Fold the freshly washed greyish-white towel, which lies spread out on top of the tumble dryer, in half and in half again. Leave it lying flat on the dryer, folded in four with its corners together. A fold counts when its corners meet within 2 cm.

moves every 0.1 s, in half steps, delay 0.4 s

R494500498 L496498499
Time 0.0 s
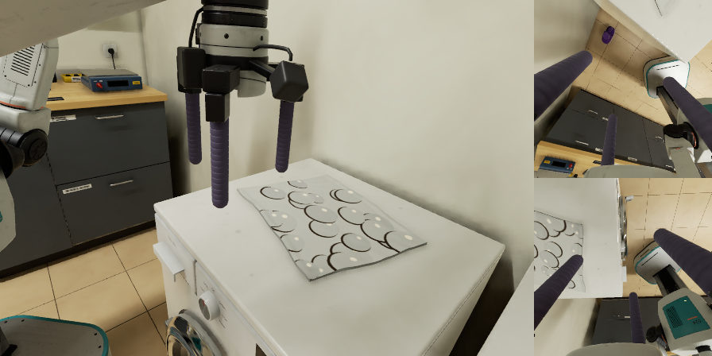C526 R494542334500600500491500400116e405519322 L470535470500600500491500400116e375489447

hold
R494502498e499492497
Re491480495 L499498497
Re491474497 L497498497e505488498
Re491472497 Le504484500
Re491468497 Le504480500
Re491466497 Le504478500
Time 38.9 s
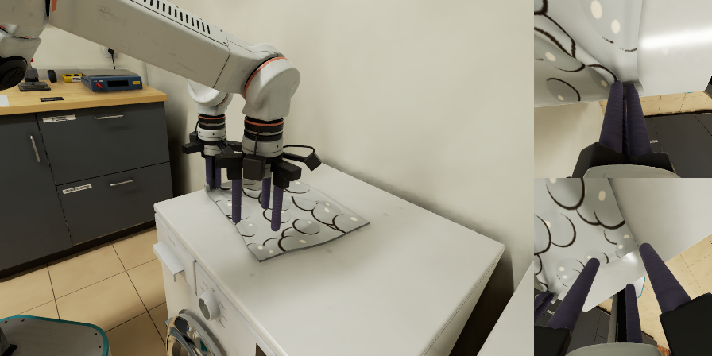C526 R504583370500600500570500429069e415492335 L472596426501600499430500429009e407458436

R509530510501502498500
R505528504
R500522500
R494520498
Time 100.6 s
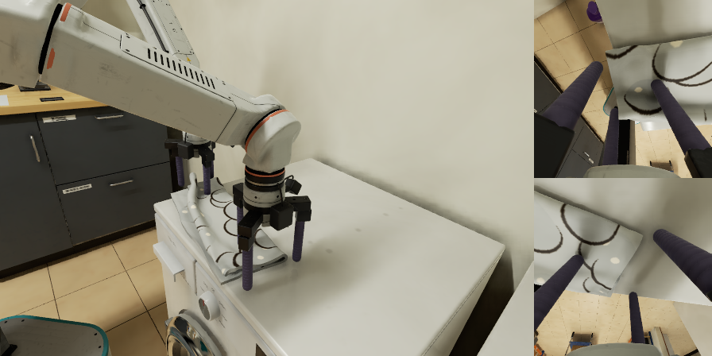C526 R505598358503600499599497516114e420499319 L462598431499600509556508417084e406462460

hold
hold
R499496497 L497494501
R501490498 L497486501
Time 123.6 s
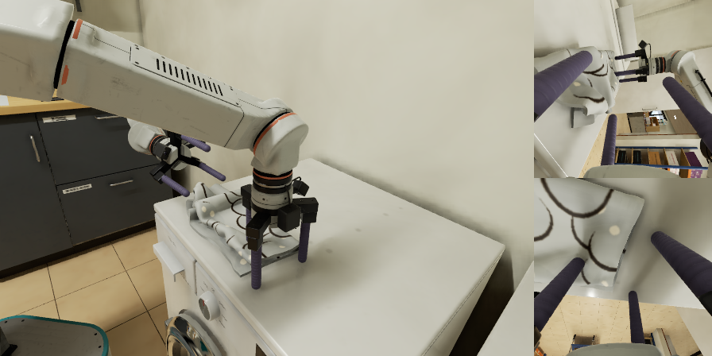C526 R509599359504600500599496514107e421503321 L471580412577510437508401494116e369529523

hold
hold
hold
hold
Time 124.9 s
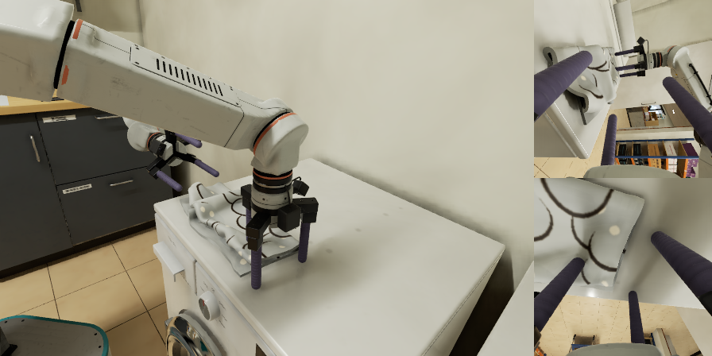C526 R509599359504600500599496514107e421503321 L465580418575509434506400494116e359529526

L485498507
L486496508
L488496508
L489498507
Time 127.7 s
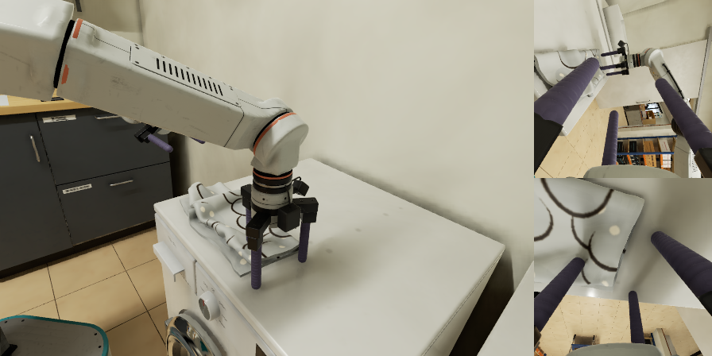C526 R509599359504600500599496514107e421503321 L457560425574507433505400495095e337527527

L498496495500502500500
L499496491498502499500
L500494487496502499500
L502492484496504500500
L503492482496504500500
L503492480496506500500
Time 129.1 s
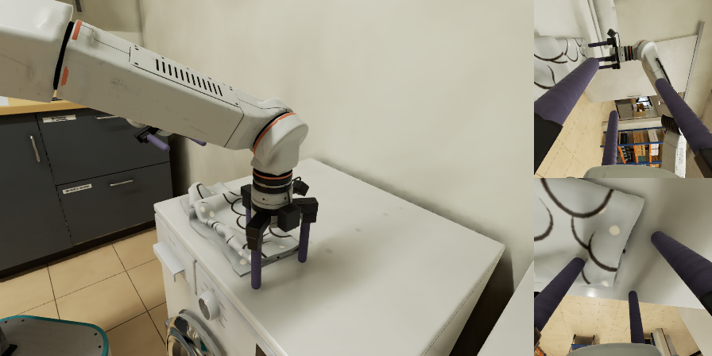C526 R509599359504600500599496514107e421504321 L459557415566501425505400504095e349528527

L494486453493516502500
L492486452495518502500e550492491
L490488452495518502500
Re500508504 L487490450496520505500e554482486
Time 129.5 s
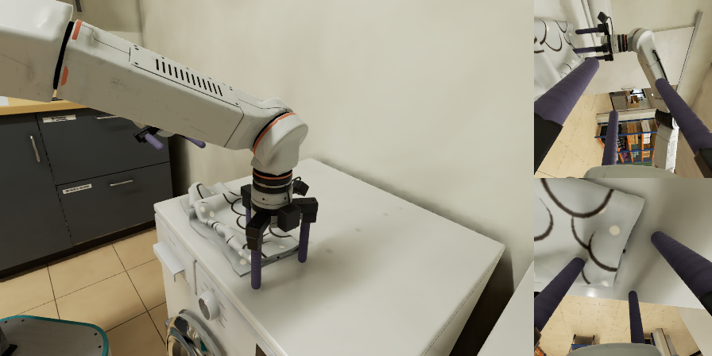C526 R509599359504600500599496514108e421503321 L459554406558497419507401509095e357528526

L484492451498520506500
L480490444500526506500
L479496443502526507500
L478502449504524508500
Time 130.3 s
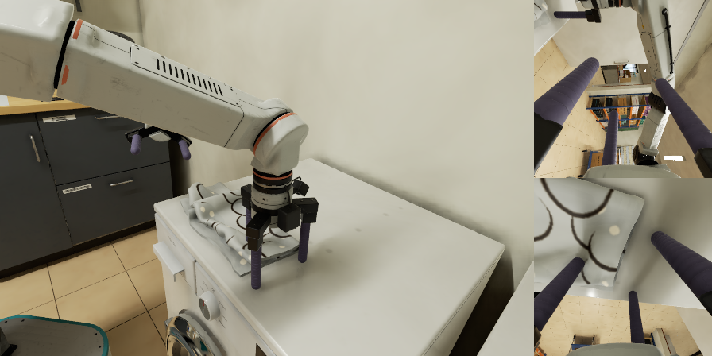C526 R509599359504600500599496514107e421503321 L454551385530497405518402509095e378521520

L470518465515524510500
L471522470519524511500
L471528474521522512500e543452460
L471530481523520513500e535456462
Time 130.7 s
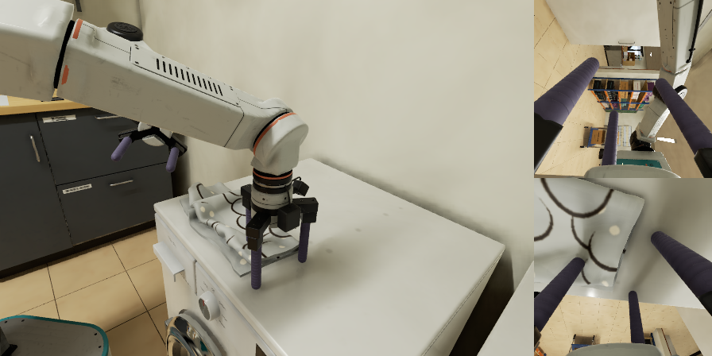C526 R509599359504600500599496514108e421503321 L448554376512506401526404497095e388513514

L473532488527520512500e532454459
L476534495530518511500
L480536501532514512500e528448455
L485538507534512511500e525450456
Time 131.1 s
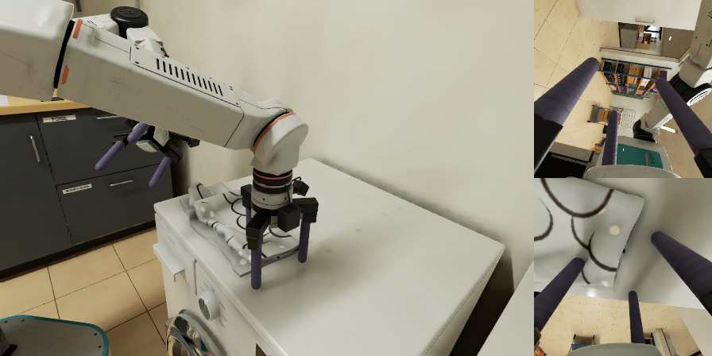C526 R509599359504600500599496514108e421503321 L442560371494521402533408478095e397503506

L488538515535510509500
L492536521537508510500e516448451
L498534527538506508500e514454452
L503532533538504506500e509452452
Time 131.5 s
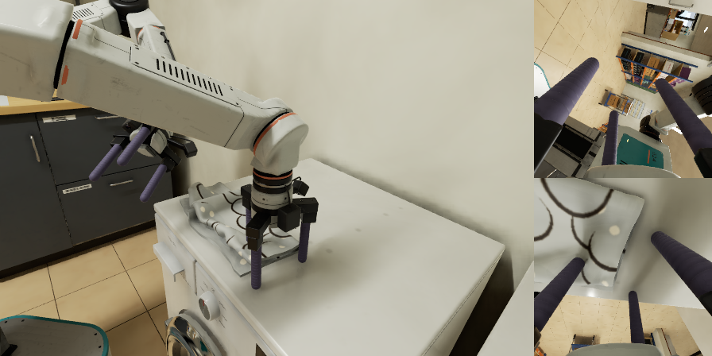C526 R509599359504600500599496514108e421503321 L438568371480542412537420453095e402492497

L508528537539500504500e507452452
L513524541540498502500e505452451
L517520545539496499500e501454451
L520516548539494499500e498458452
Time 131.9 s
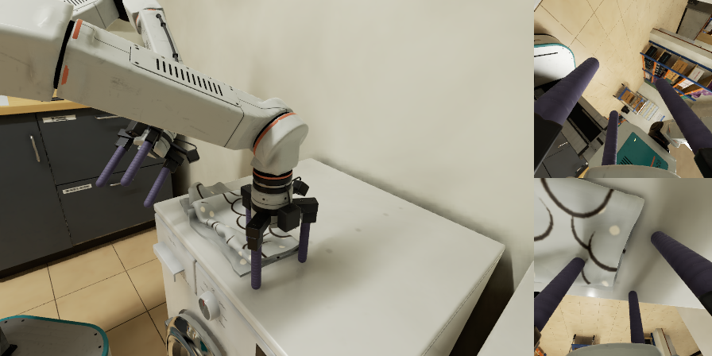C526 R509599359504600500599496514108e421503321 L438576378473563427539438432095e404480488

L522512551537494499500e498462452
L524506551536492496500e496462454
L526500550536490494500e495464456
L526496550534490495500
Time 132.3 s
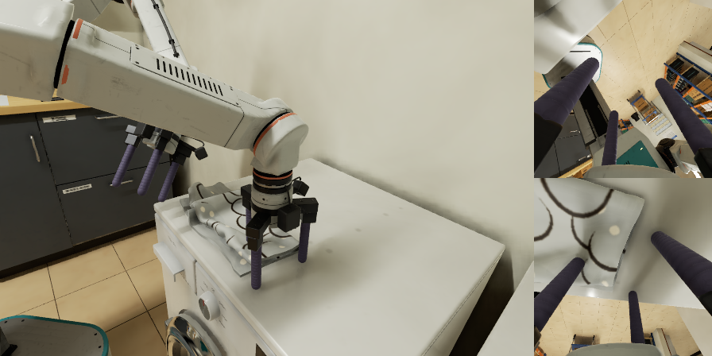C526 R509599359504600500599496514107e421503321 L442581388475582448543461418095e403470478

L529494549530490494500e494472459
L529490549529490491500e492478465
L526486546527490491500e492478465
L524484543526490493500e494478466
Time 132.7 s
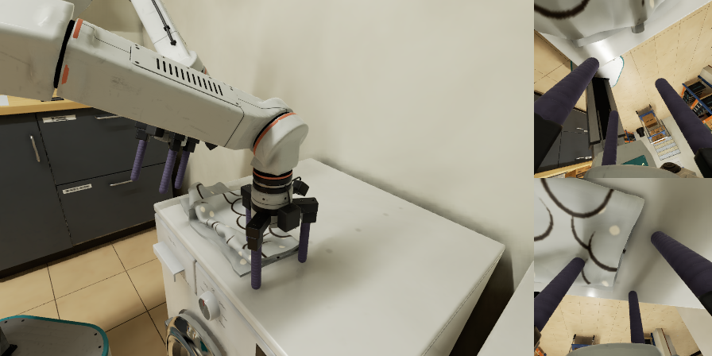C526 R509599359504600500599496514107e421503321 L448582400480593469548482414095e401461469

L524482539524490492500e495482468
L523482534521490491500
L520482533518492492500e495488473
L517482528515492493500
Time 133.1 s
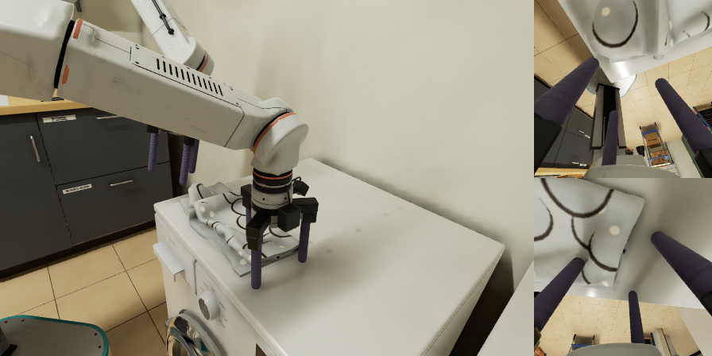C526 R509599359504600500599496514107e421503321 L454580411487598487554496416095e398456463

L514484525515494495500e499494480
L510486519513494494500
L508488514508496495500
L505490510506496496500e503500493
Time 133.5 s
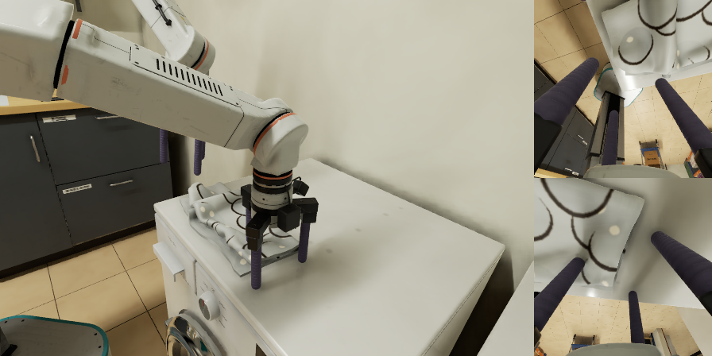C526 R509599359504600500599496514107e421503321 L459576418494600500560504420095e395452457

L504492508505498498500
hold
hold
hold
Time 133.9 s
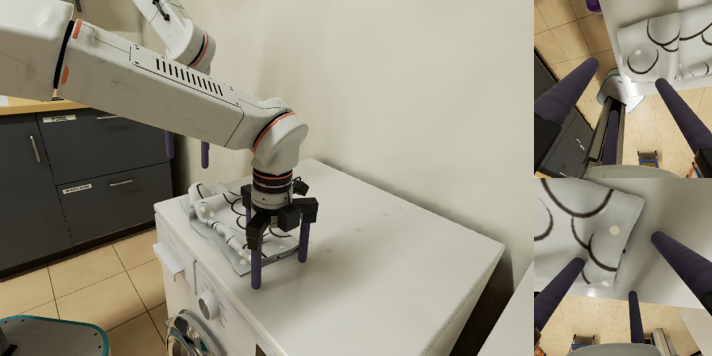C526 R509599359504600500599496514108e421503321 L461574422497600507563507423095e394450455

L499506497
L498514499
L498520499
L496524499500500500503
L497528497
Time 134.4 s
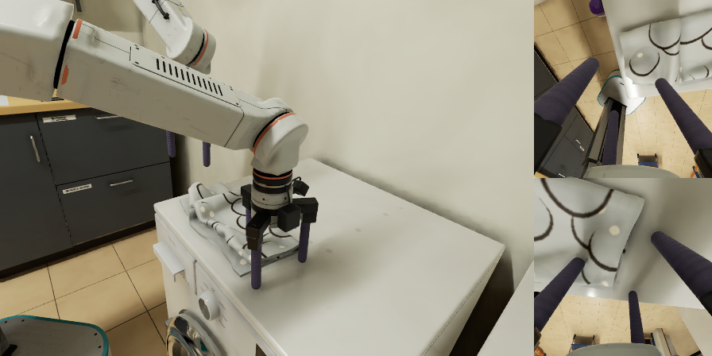C526 R509599359504600500599496514107e421503321 L462574423498600508563508423095e394450454

L499530497500500500496
L501532498e525518496
L498534499501500498500
L498534499
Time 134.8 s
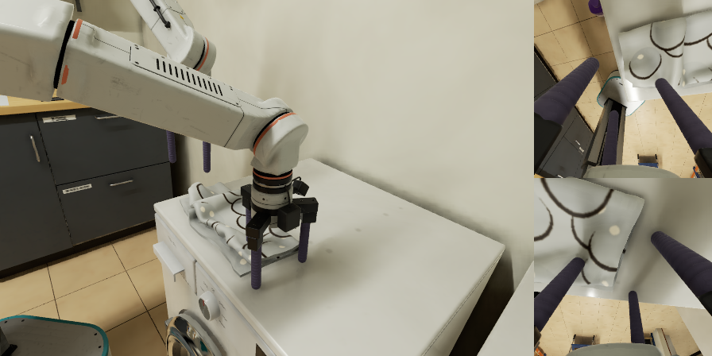C526 R509599359504600500599496514108e421503321 L462579423497600508563508423098e397452453

L498532499
L499532497
L499530497e524520498
L498528499500500500503
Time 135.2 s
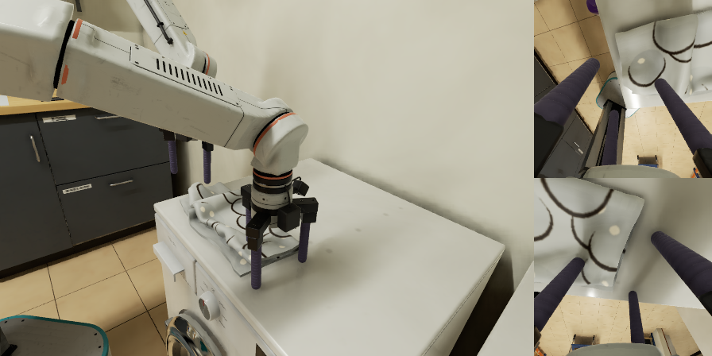C526 R509599359504600500599496514107e421503321 L462587423498600509563508423093e401455451

L498524499
L496520499501500498496
L496516499501500498497
R499500497 L496510500
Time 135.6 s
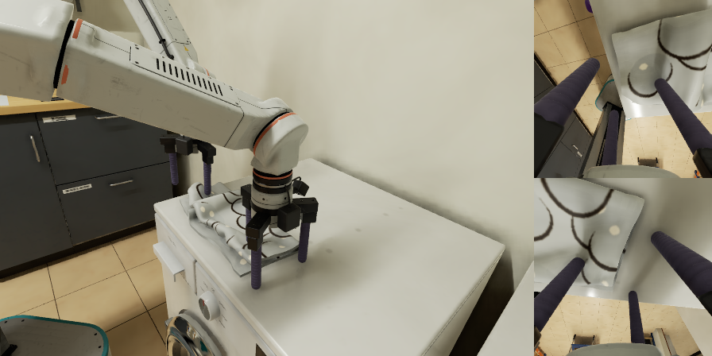C526 R509599359504600500599496514108e421503321 L462594423498600509563508423093e405458450

R500502496 L495502502498500499504
R502502494 L490504505
R503500493 L489504507502500501504
R503500491 L489502507502500501500
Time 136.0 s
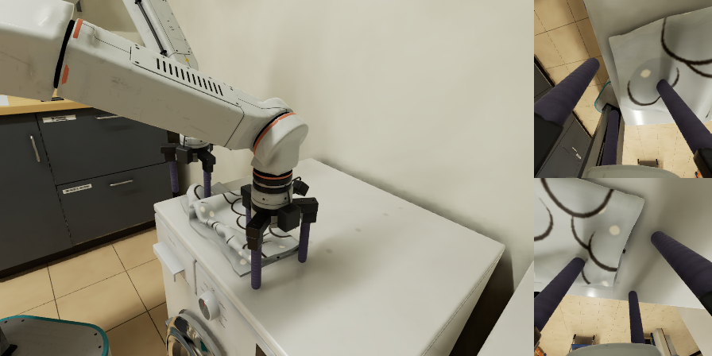C526 R509599359504600500599496514108e421503321 L462598423498600509563508423093e407460449

R503500491 L486502508502500501504
R503500491 L484502509
R503500491 L485502507500500500504
R503500491 L486502508
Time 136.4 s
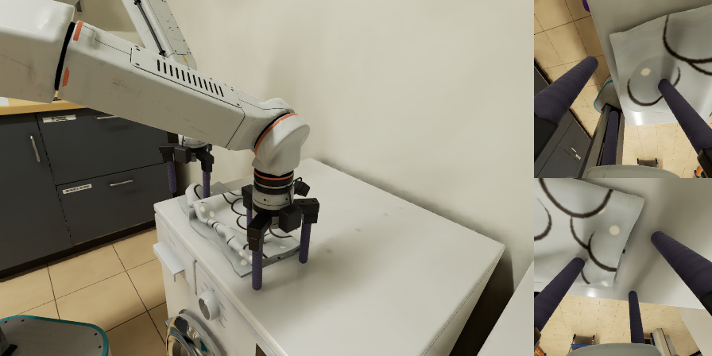C526 R510599358504600500599497514108e421504321 L461598424498600508563507423099e406459450

R503500491 L486502510502500501503
R503502491 L485502507
R503502491 L486502508502500501503
R503502493 L486502508
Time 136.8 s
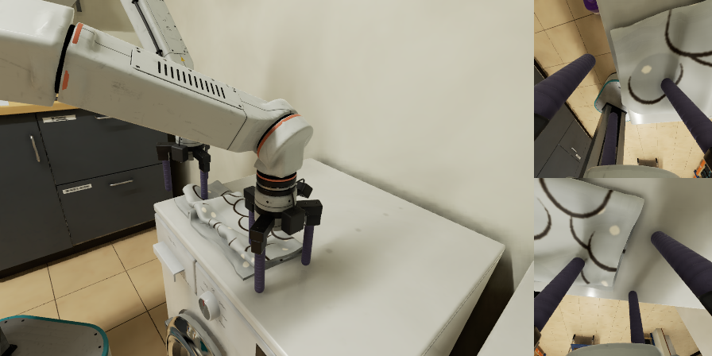C526 R511599357504600500599496514108e421505321 L458598425499600507564506423107e405458452

R503502493 L487502506
R503502493 L490502505502502501500
R503502493501500498500 L492502505
hold
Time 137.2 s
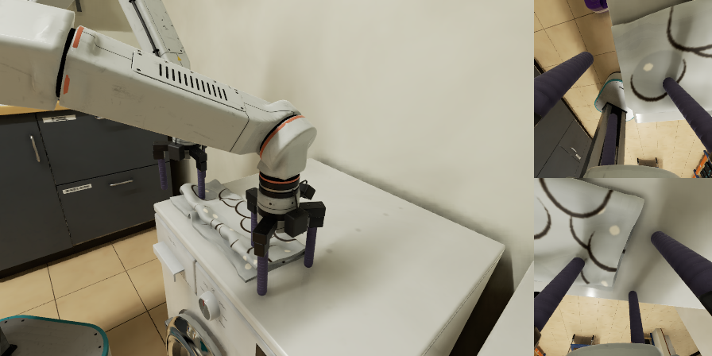C526 R512599355504600500599497514108e421506321 L456598427499600507564506423113e403457453

hold
hold
R498496495499500497497 L496494500503500497500e499500497
R497490497500498496505 L496486500504500495503
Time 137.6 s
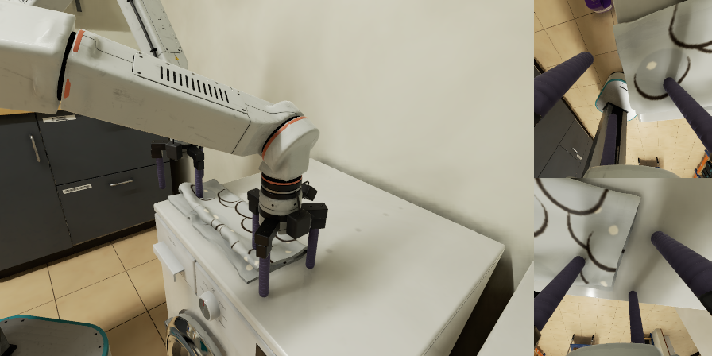C526 R512599355503600500599497515108e422507320 L454598428499600506563506423113e403457453

R497486497500498494500 L496482500503500493500
R496484499502498494505 L496480499503500493496
R496484499501498496509 L494482498503500493500
R494488498501500496485 L497484497503500493478
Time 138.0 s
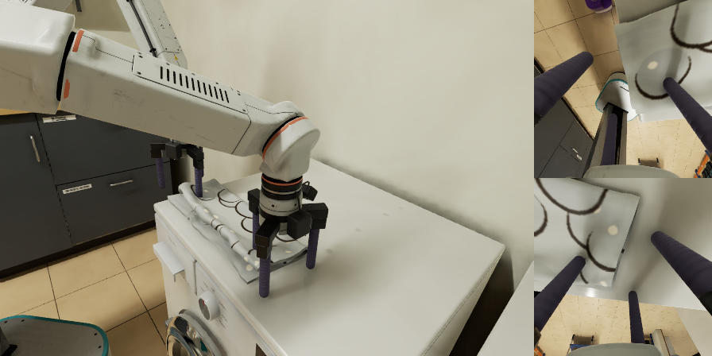C526 R512598355504600500599496515108e421505320 L454598428500600507563505423113e401455453

R490490498502500494500 L496488494504500495500
R488490498505500493468 L495490492506500496486
R482492496503500493500 L492492486507500494500
R477492494503500493470 L489492483507500494485
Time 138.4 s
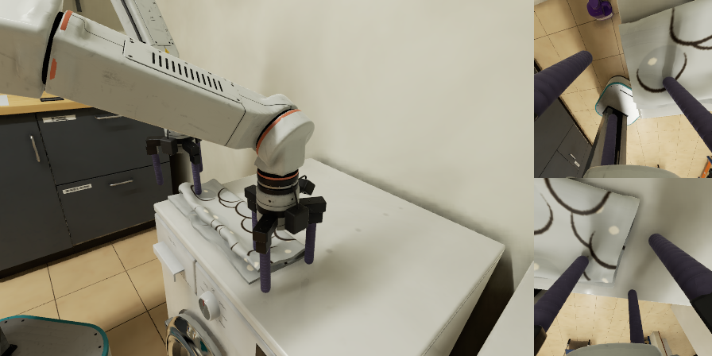C526 R512596355508600501598492516102e420500318 L454594428506599509564503423102e397451450

R476492495503500493500 L489492483507500494500
R480494497503500493492 L493494485506500496491
R482498497502500494500 L493498485505500498500
R484502498501502496492 L492502486505498498491
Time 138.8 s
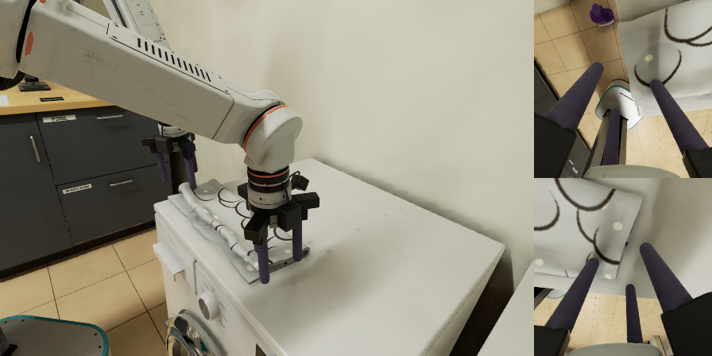C526 R509594354513599503598487516064e418492313 L453592426510599513564504423074e395448441

R488504498500502496500 L493504489506500496500
R489506496500500496492 L493504489505500498491
R490506498500500496500 L495504490505500498500
R494504500 L496504494503500497500
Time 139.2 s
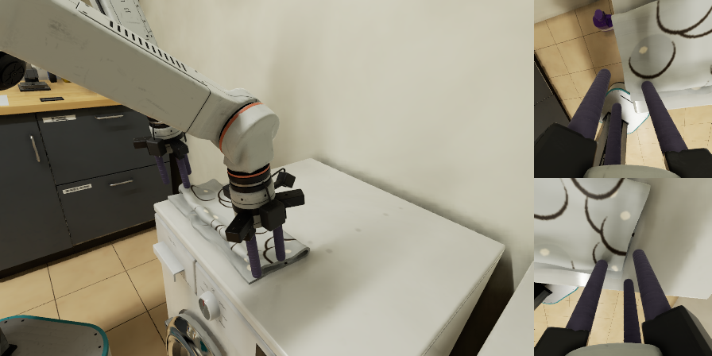C526 R505594354518598505597482515040e415486311 L451592422513598518564505424050e393447432

R496504500498500499500 L496506499
R496506499497500501500 L499506502500500500504
R498506499497500503500 L499506502
R498504499497500503500 L500508500500500500506
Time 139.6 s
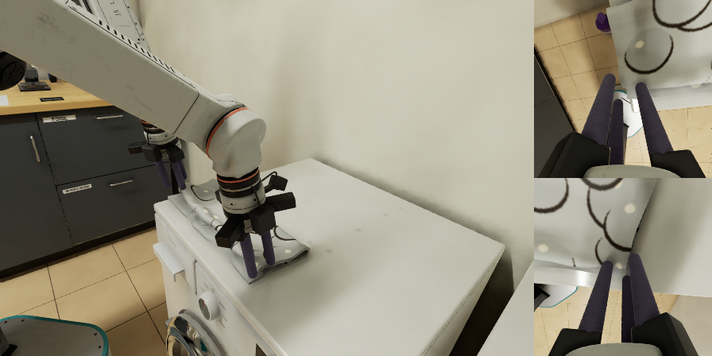C526 R504596353521598504597478515029e414484311 L451593420515597522564507424037e393447425

R498502499 L497508501
R498502499497500503500 L497506501498500499500
R496502499 L499506502
R497504501499500504504 L499506504498500499504
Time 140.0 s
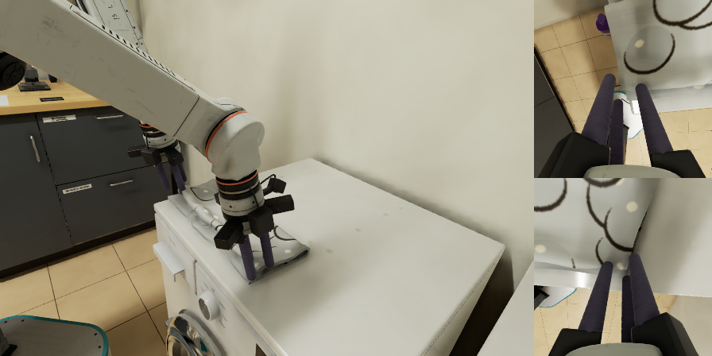C526 R504597353520598502597480515029e415485313 L451595420515596522564507424043e394449424

R498504499499500504500 L499504504
R498502499497500503505 L499504502
L499504502497500503500
R499502502499500502505 L499504504495500507504
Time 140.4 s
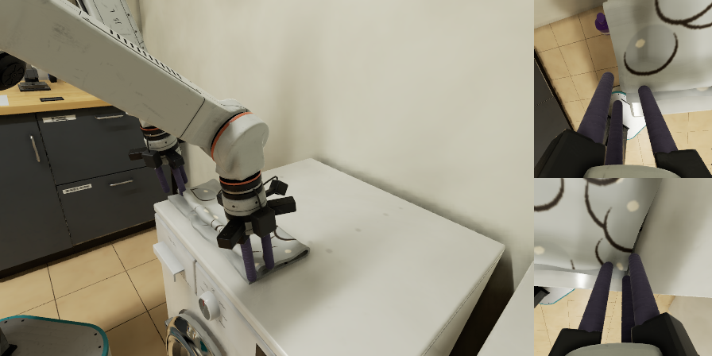C526 R503598353518598501597482516029e415487314 L451597421515597521564506424047e395449424

R502502501500500504500 L499504504495500507500
R502502501500500504504 L499506502493500506500
R502502501499500502500 L499506502495500509500e522516549
R502502501499500504504 L499504502495500509504
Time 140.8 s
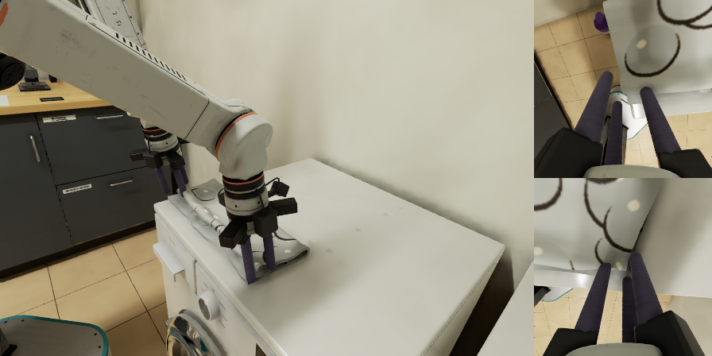C526 R504598353516599499598485516038e416488315 L451597421513597519564506424050e397450428

R504500501 L499504502495500507500
R504500500499500502504 L497506501495500507500
R504500500499500502500 L497504501495500507500
R504500501501498503500 L499504504495500507500
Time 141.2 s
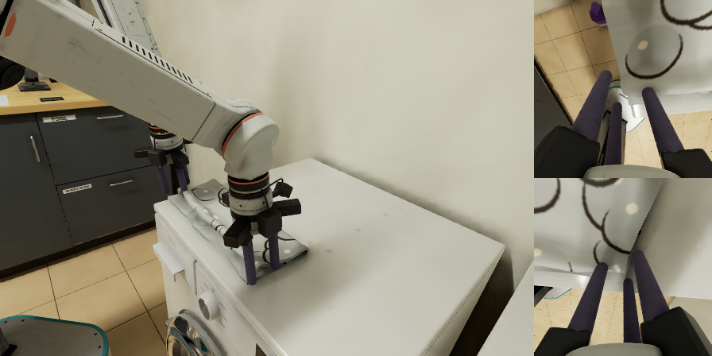C526 R504598353513599499598488516047e417491315 L451598422508599514564506423054e400452439

R502500501
R499500497500500500500 L497502501500500500504
hold
R498500499
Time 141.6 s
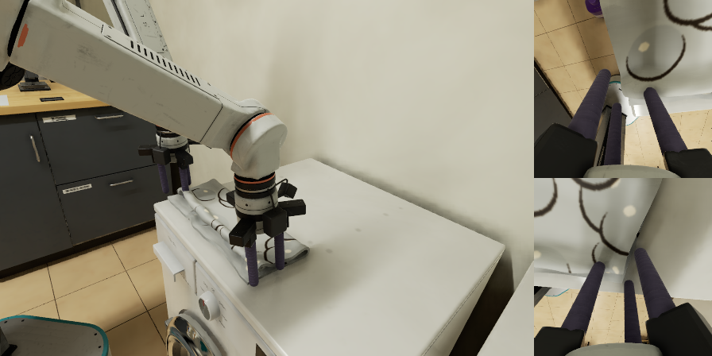C526 R506598354510599498598490516051e418494316 L451598422503600509564505423055e401454446

hold
hold
hold
R498500499498500499500
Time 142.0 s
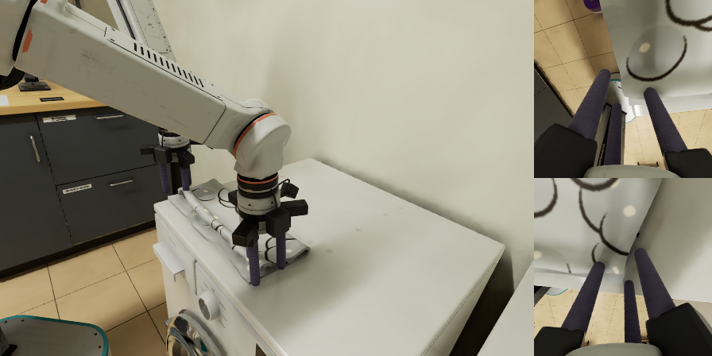C526 R506598354510600499598491517051e418494316 L451599422502600508564505423058e401454447

R498502499494500498500
R500502500494502498500 L498502499502500501503
R500502500496502499505 L498502499502500501503
R498504499498500499500 L498502499500500500503
R498502499500500500507 L498502499500500500495
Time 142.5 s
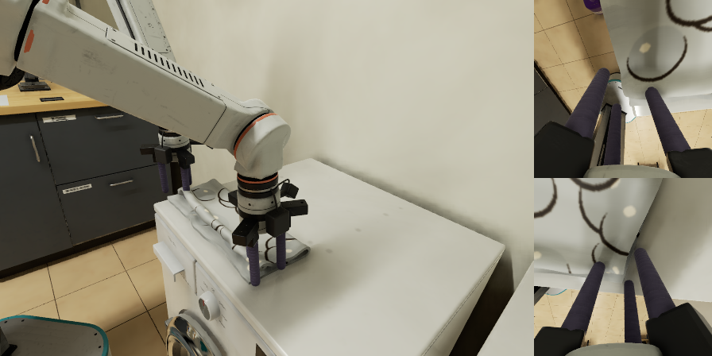C526 R506598354510599497598491517051e418494317 L451599422502600508564505423059e401454447

R498502499
R500504500500500500504
hold
R500504500499500502504
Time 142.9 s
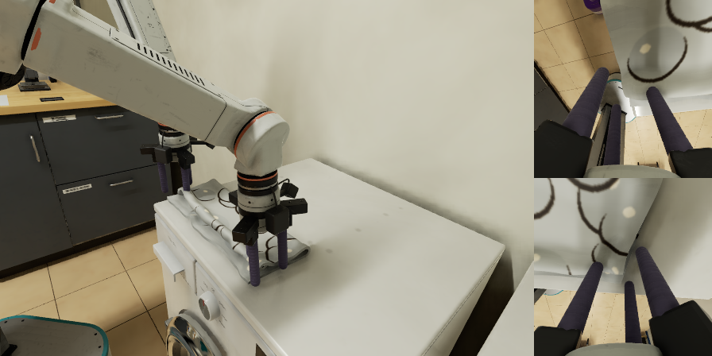C526 R506598354510599495598491516059e418494319 L451599422502600508564505423061e401454447

R502504501
R502504501502500501503
R504504500
R504504500500500500504
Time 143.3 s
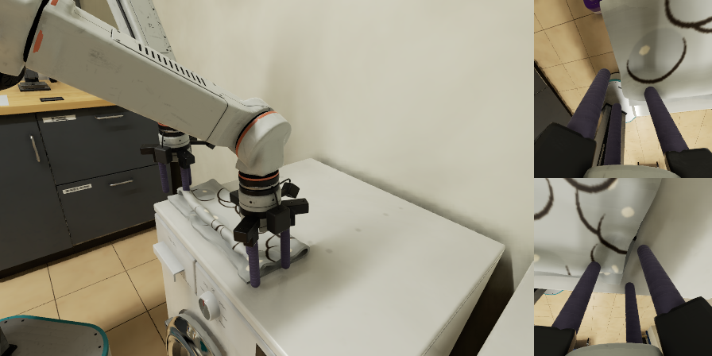C526 R507598354509599495598492516066e419495319 L451599422502600508564505423056e401454447

R504504500500500500500
R504502500
hold
hold
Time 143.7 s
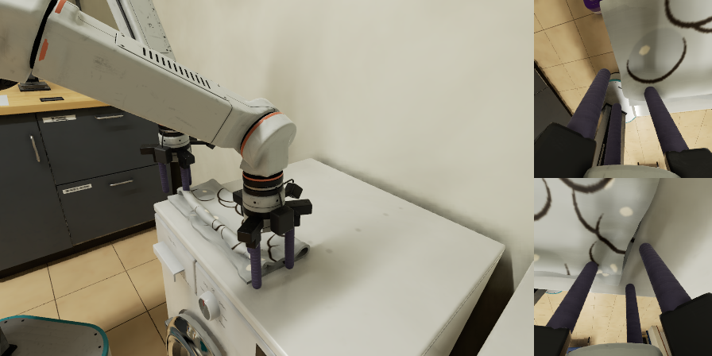C526 R508598354508600496598492516073e419497319 L451599422502600508564505423056e401454447

hold
R499502497500500500500
R501502498500500500504
R503502499
R503502499500500500508
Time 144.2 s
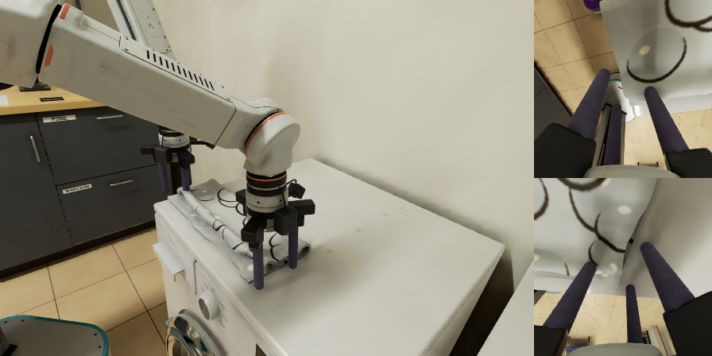C526 R509598354508600496598493516073e420498320 L451599422502600508564505423056e401454447

R503502499
R503504499500500500504
hold
R500502500500500500504
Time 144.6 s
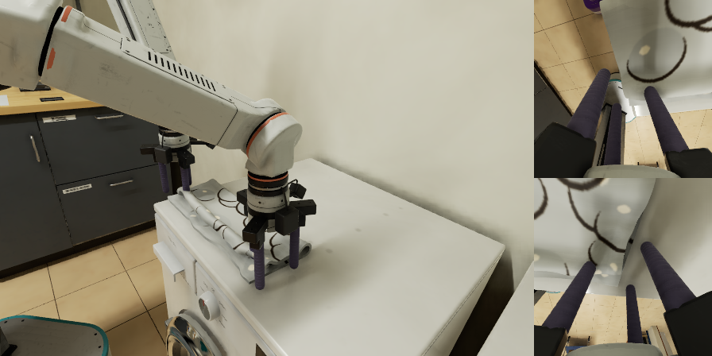C526 R509598354507600496598493516081e420499320 L451599422502600508564505423056e401454447

R504504500
R504504500500500500504
hold
R502504501500500500504
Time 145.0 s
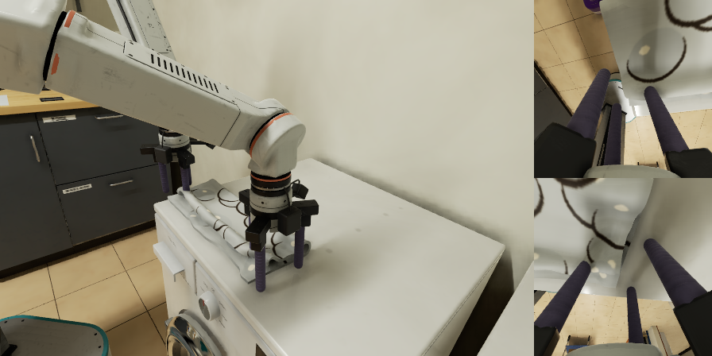C526 R510598354507600496598494516088e420501320 L451599422502600508564505423056e401454447

R504504500
hold
hold
hold
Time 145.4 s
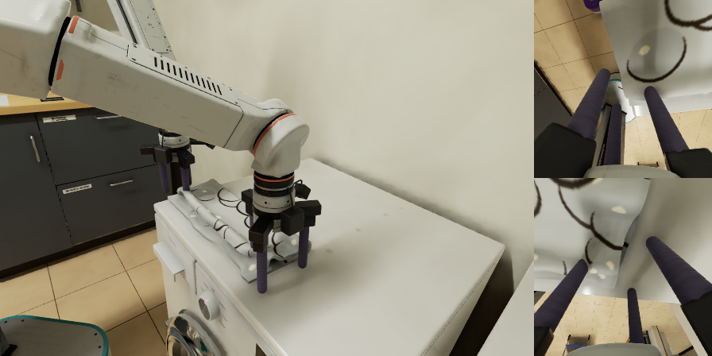C526 R511598355506600497598495517095e421503321 L451599422502600508564505423056e401454447

R498490499501500496497 L498492499502500501504
R498476499500502494500 L498484499
R498468499501502492496 L497482501500500500500
R497466501503502493506 L497482501
R499470502503502493500 L497482501
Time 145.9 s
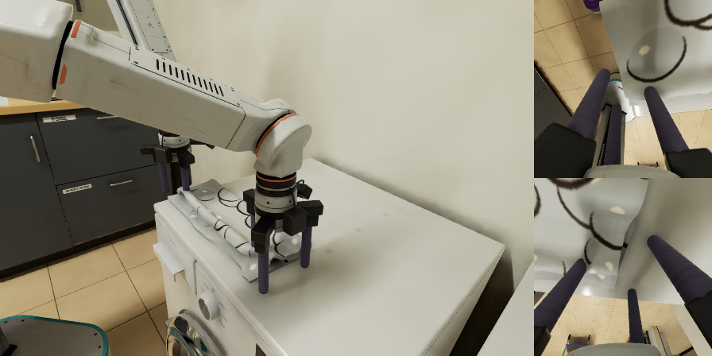C526 R511598355506600497598495517095e420502321 L451598422502600508564505423056e401454447

R499478502503500493503 L499486502
R502482501500500494500 L500488504499500502500
R505486504498502495507 L500490504499500504505
R510486508498502495500 L502490505497502503500
